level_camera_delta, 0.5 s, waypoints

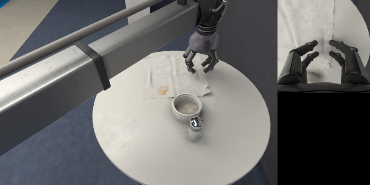R 187 459 528, 1 100 0, 100 -1 -3, 29, tips 18 -23 147, 18 22 146, -18 23 146, -18 -23 146. Camera 492, -7 74 67, 100 10 0

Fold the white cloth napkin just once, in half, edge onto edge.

R500518500500500500501i500500500m500501500r500500500
